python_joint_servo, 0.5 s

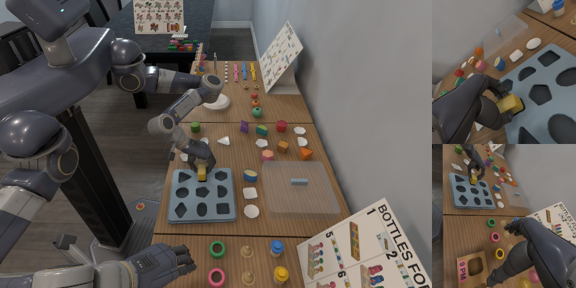R joints 85 81 -64 93 111 -93 -48, 400 -361 212, 0 0 -100, 50 86 0, 96, tips 15 -12 123, 21 106 124, 4 106 125, -13 107 122, -28 104 102. L joints 22 70 -101 125 33 -110 113, 365 68 58, 2 1 -100, -96 -28 -2, 25, tips 15 -27 124, 24 -67 125, 6 -68 125, -10 -43 56, -22 -42 50. Torso joints 480. Camera 564 -514 759, -17 71 -68, 97 22 -2
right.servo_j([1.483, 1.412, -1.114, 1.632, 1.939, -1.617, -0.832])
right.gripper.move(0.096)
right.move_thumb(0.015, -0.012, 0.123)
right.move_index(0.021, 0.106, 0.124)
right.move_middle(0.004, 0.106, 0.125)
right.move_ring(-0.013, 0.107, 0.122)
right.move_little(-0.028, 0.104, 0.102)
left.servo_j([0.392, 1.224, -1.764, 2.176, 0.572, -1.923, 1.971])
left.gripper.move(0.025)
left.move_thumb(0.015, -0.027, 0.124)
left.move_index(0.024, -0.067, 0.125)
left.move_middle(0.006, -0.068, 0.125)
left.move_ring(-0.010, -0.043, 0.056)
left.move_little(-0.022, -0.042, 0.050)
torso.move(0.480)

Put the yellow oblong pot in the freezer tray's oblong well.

right.servo_j([1.482, 1.415, -1.111, 1.631, 1.942, -1.619, -0.830])
left.servo_j([0.371, 1.297, -1.825, 2.169, 0.621, -1.866, 2.055])
left.gripper.move(0.010)
left.move_thumb(0.016, -0.042, 0.119)
left.move_index(0.023, -0.058, 0.123)
left.move_middle(0.005, -0.060, 0.122)
torso.move(0.479)
